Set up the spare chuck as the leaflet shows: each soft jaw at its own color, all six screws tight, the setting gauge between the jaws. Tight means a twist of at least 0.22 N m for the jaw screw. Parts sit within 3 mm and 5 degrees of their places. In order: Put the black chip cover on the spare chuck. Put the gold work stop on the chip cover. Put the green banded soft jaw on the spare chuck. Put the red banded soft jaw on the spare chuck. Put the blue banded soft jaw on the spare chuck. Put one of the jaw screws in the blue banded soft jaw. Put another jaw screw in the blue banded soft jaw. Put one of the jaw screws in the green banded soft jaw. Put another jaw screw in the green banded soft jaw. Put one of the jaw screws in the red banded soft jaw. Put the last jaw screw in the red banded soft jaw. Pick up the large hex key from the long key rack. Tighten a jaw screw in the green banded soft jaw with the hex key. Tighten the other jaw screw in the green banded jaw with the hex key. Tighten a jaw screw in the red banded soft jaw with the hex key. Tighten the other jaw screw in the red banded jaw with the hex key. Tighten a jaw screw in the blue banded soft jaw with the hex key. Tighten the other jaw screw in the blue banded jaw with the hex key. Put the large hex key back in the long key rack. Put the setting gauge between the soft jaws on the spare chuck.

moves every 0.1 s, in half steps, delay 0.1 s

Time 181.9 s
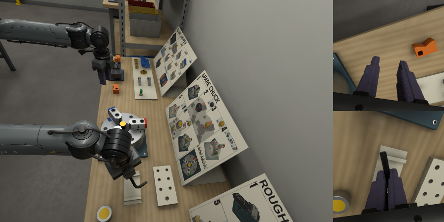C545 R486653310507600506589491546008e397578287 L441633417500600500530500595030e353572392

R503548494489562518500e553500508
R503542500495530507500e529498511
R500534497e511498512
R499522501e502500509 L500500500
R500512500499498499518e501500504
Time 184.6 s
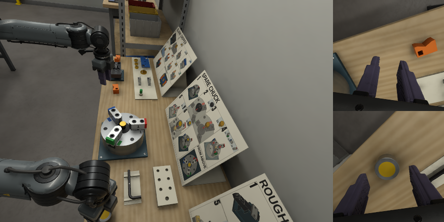C545 R471652282500600500532500595066e383577276 L441633416500600500530500595030e354573391

R500500500
hold
hold
hold
R500514500
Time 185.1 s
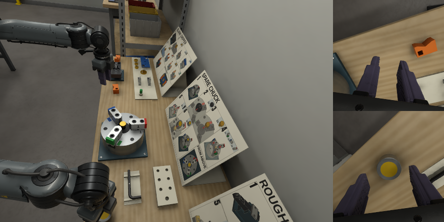C545 R471652282500600500533500595066e383577276 L441633417500600500530500595030e354573392

R501530499
R501536499
R500534500
R500526500
R500518500499500499460
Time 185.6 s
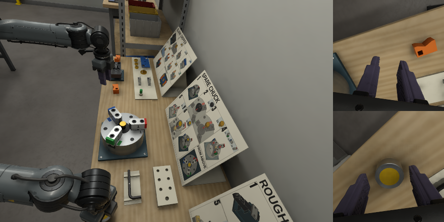C545 R471661282500600500533500594066e385577275 L441633417500600500530500595030e353573392

R500510500500500500460
R500504500500500500460
R501502501500500500460
R500500500500500500460
R500500500500500500490
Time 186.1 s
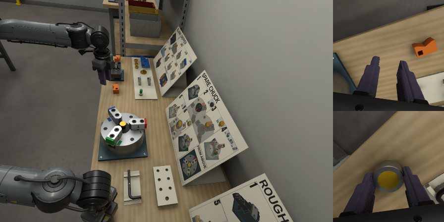C545 R471662282500600500533500594046e386577275 L441633417500600500530500595030e354573392

R500500500500500500490
R500500500500500500490
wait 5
R498480504
R499458511
R503438533
R503426554
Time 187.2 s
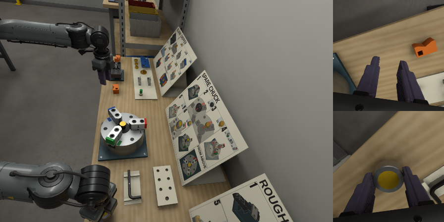C545 R471652287500600500533500594046e384577275 L441633416500600500530500595030e354573391

R502426571
R503434578
R503440584
R504444588
R503450589
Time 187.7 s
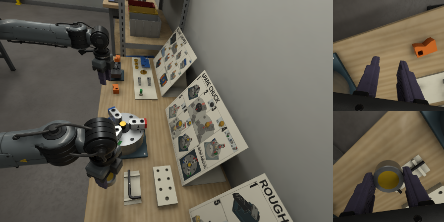C545 R471635310500600499533501594046e388577272 L441633417500600500530500595030e354573392

R504456594
R502462595
R502468598
R502474601
R503482602
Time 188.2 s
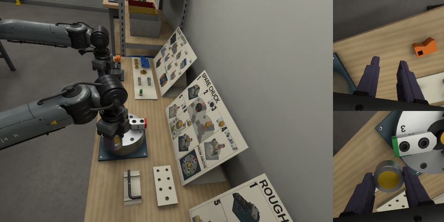C545 R472627334500600499533501594046e402578277 L441633417500600500530500595030e353573392

R504492599
R501500594
R501506575
R502508552
R502506526
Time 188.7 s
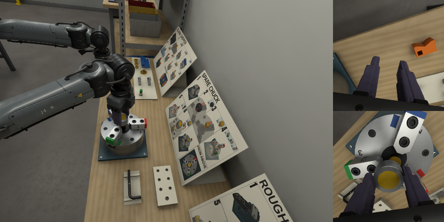C545 R472627357500600499533501594046e412577290 L441633417500600500530499595030e353573392

R501500507
R500498500
hold
R500500500
R500506500
R500514500
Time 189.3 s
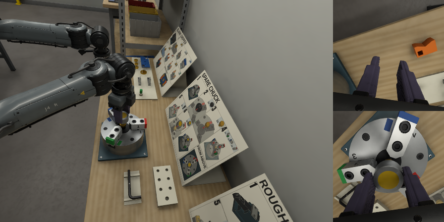C545 R472628358500600500533500594046e412577290 L441633417500600500530500595030e354573392

R500518500
R500518500
R500514500
R500510500500500500514
R503506500
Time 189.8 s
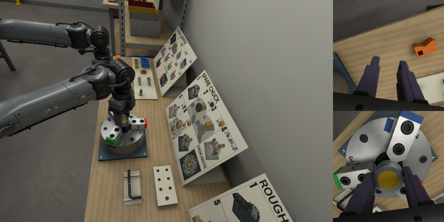C545 R472634358500600500533500594046e412577290 L441633417500600500530500595030e354573392

R503502500
hold
R500502500
hold
hold
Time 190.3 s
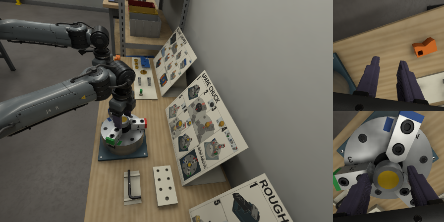C545 R472634358500600500533500594060e412577291 L441633417500600500530500595030e354573392

hold
hold
R499482499
R499466493
R500464465
R500472435
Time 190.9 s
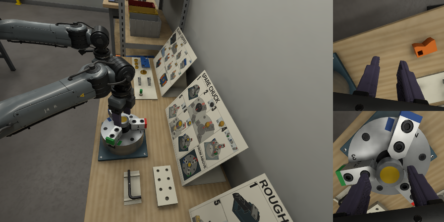C545 R472628354500600500533500594060e411577288 L441633417500600500530500595030e354573391

R499480409500500500500
R498484397e449506452
R498488394
R498490394
R500492392
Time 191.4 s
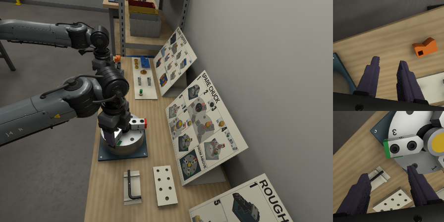C545 R472623323500600500533500594060e397578276 L441633417500600500530500595030e354573391

R498492397
R497494416
R499498442
R501500472
R502498493
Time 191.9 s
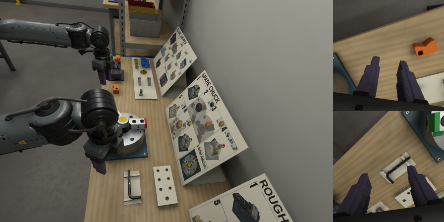C545 R471622307500600500533500594060e388577273 L441633416500600500530500595030e354573391

hold
R500500500
hold
hold
hold
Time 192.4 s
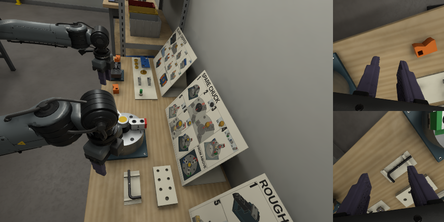C545 R472622307500600500533500594060e388577273 L441633417500600500530500595030e354573392

hold
hold
hold
hold
hold
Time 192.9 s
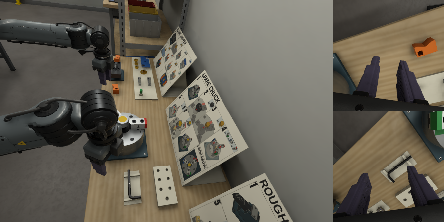C545 R472622307500600500533500594060e388577273 L441633417500600500530500595030e354573392

done
